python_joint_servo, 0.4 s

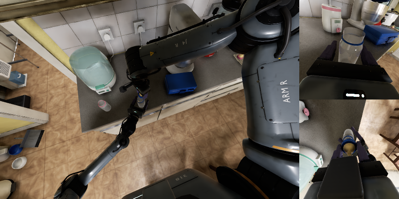R joints 118 13 -123 102 -59 21 -113, 470 -62 176, 0 0 -100, -94 -33 0, 46. L joints 15 27 -67 102 22 -12 -154, 482 -55 54, 76 -63 -14, -63 -77 0, 74. Torso joints 666. Base. Camera 214 -19 705, 36 -13 -92, -33 -94 0
right.servo_j([2.055, 0.235, -2.144, 1.780, -1.033, 0.367, -1.969])
right.gripper.move(0.046)
left.servo_j([0.270, 0.474, -1.165, 1.786, 0.379, -0.216, -2.693])
left.gripper.move(0.074)
torso.move(0.666)
base.move(0.000, 0.000, 0.000)

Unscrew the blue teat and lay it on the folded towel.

right.servo_j([2.015, 0.392, -2.060, 1.815, -1.173, 0.327, -1.271])
right.gripper.move(0.036)
left.servo_j([0.260, 0.488, -1.167, 1.803, 0.385, -0.215, -2.696])
left.gripper.move(0.081)
